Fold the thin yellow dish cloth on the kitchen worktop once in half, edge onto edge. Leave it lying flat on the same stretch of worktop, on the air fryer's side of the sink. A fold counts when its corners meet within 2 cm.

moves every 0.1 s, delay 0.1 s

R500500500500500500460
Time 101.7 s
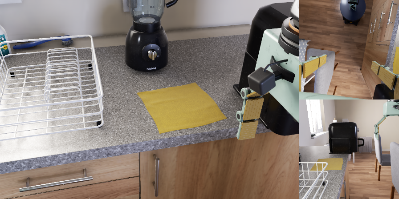C536 R550603337500600500478500598176e460447312

R496499508500504500460
R491498519500510500460
R486497529501514499460
R484497533501517499460
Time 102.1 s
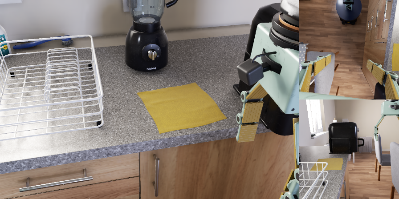C536 R548603342500600500488500599140e459446313

R482497534501518500460
R483498535501518500460
R483499535502517500460
R483500535502517500460
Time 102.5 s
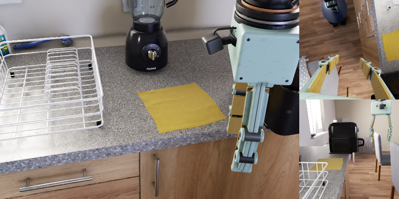C536 R540602357502600500516499599082e453444320

R483501534502518500460
R482501535502518500469
R482501535502517500500
R483502535502517500500
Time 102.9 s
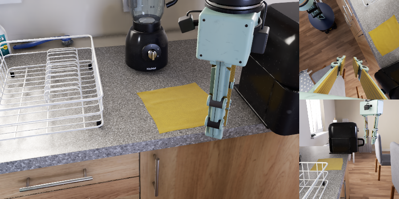C536 R532602373503600501542498590030e449444328

R484503534502518500500
R483504534503518500500
R483505534503517500500
R483506534502517500500
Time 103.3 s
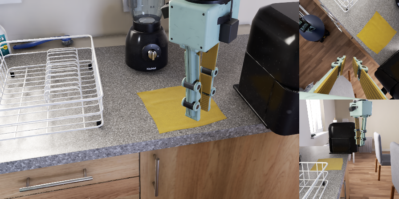C536 R525603388505600502566496575030e445444335

R484507535502518500500
R483509534502518500500
R483512533502517500500
R484515532502517500500
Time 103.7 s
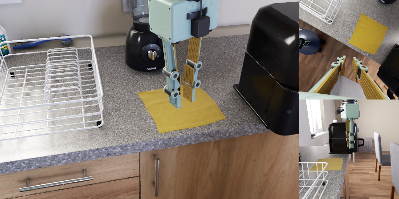C536 R518607403506600501584494554030e443446344

R487517527502516500500
R491517520502513500500
R494512512502508500500
R497507505502504500500
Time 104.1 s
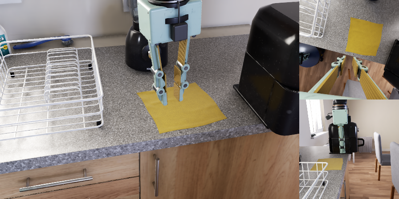C536 R513614414506600501594494534030e442450353

hold
R500500501
hold
R500500500
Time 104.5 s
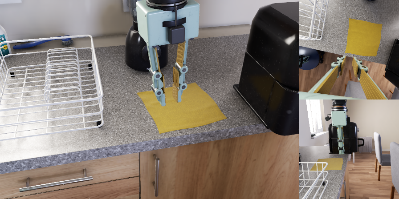C536 R512615415507600502595493532030e443451354

hold
R498506502
R495515506
R494525508
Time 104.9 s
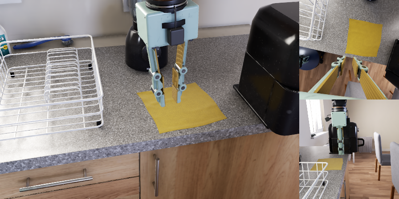C536 R511617416506600502595493532030e443451355

R493532509
R494536508500499500500
R495538506
R497534503501499499500
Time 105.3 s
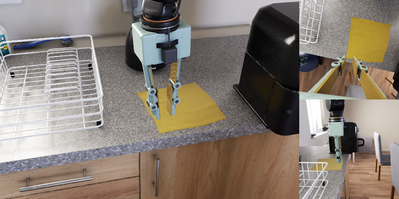C536 R509632419506600501594494533030e447458362

R499529502
R499522500
R499516500
R500509500
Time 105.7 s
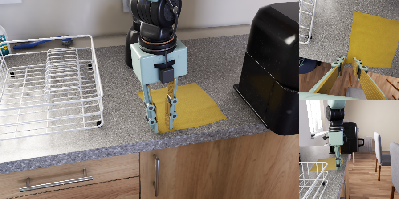C536 R508644420507600502594493533030e451465368

hold
hold
R503504501500500500490
R505503502500500500480
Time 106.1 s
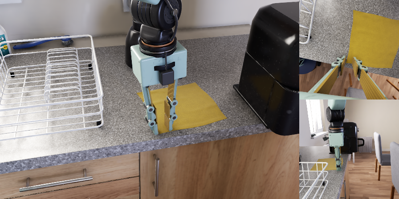C536 R508644420506600502594494533030e453466368

R507504503
R506504502500500499479
R506503502
R505503502
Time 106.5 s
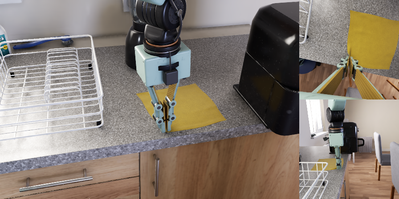C536 R510645421506600502594494533002e454467369

R504503501
R502503500
hold
R500502500
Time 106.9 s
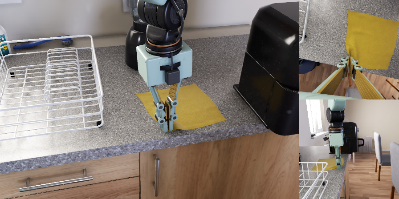C536 R512645421507600502594493533002e454467369

R501496500
R502488500
R504479501501500499500
R506473502501500498500
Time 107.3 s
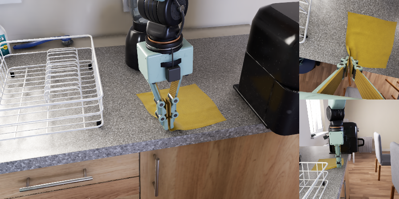C536 R512641421507600502594493533002e453466368

R511470503501500498500
R515472505500500498500
R520476507500500498500
R524480508500500497500
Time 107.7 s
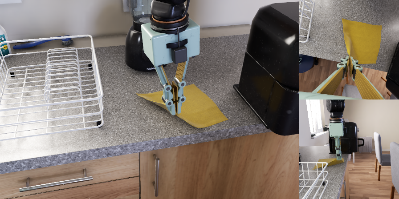C536 R518629423510599504594489533002e450460363

R528485509501500497500
R528490510501500497500
R525496508501500497500
R520500507
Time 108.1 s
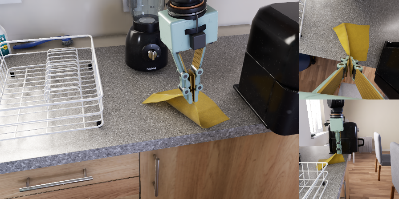C536 R529623427513599504593487533002e452462363

R512501504
R505501502501499498500
hold
hold
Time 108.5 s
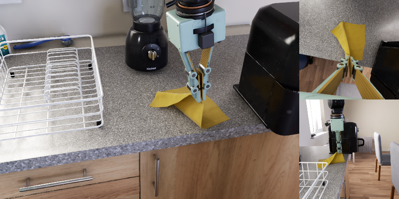C536 R534623428515599505593485534002e455464363

hold
hold
R508501501500500499500
R517504503501499498500
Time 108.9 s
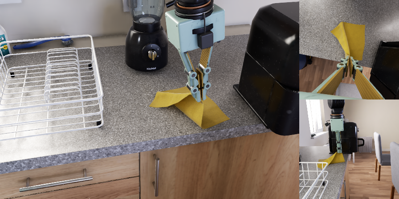C536 R534623429515599505593484534002e454463363

R524509504501497498500
R527514505502497497500
R527520505502497496500
R523525504502496495500
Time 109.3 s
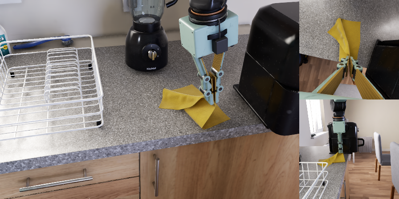C536 R545628430517598507591482537002e460469364

R517527502502496495500
R511527501502497495500
R506523500
R503517500501499498514
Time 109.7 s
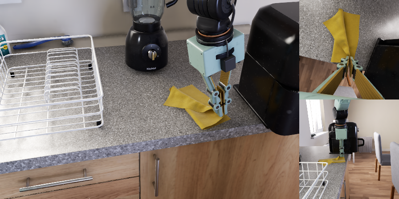C536 R552640431521597510588477541002e466477367

R501507500
R501501500
hold
hold
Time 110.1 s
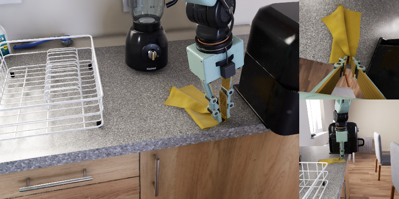C536 R552642431522597510588475542016e468479368

hold
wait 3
R504500502
R508499504
R510500505
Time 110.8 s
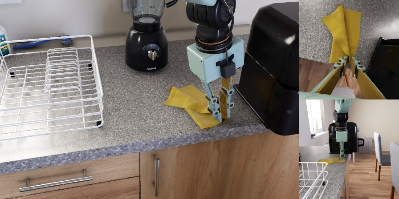C536 R553642431523597510587475542016e468479368

R511499506
R512499506
R512495506500500500514
R506485504500499501500
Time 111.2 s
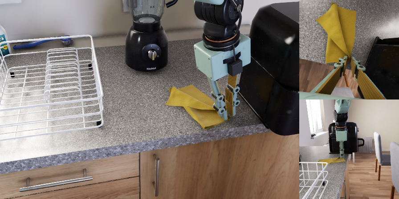C536 R558642434522597510588476542016e470482369

R498475502499498501500
R487467503499496502500
R476467505498495503500
R465473505497495504500
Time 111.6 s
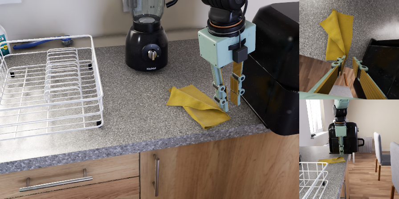C536 R557632435520598510587478545030e468478367

R458480507497495505500
R454489506497494505500
R452494507497494505500
R453498507497495506500
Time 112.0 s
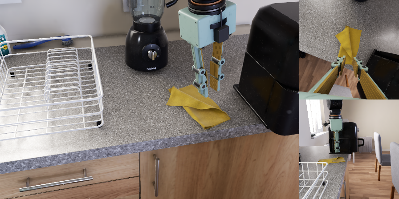C536 R540623438514599508583484553030e458469367

R457501506497495506500
R465504504497496505500
R474503504498497504500
R486503502
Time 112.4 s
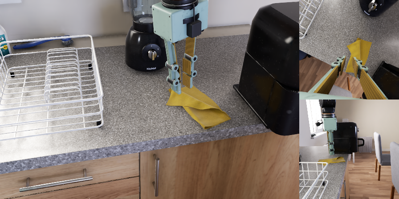C536 R520623441508600505580490559030e449465370

R494501501
R498501501500500502500
hold
hold
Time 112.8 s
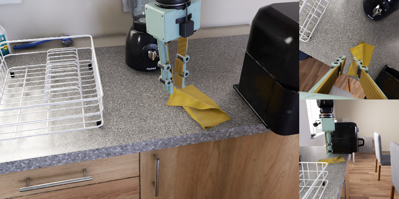C536 R517623442506600504580492560030e449465371

hold
R498506506500502500500
R495513512500505500500
R494520516500507500500
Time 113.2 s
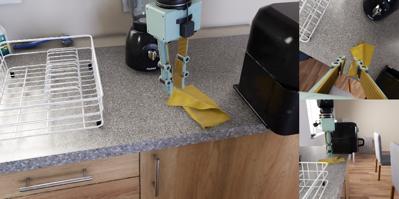C536 R517624442506600504580493559030e449466372

R495523516500509500500
R496526514500509500500
R496527511500507500500
R498524506501504499500
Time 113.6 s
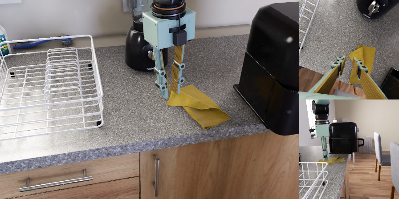C536 R515634449506600503587494549030e451473379

R499520502
R499515500
R500510500501500500490
R503506501
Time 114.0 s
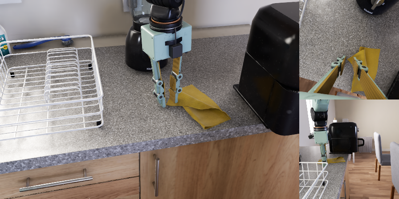C536 R514643451506600503589493545030e453478383

R505503502500500500480
R506504503
R506504503500500499490
R506503502501500499494
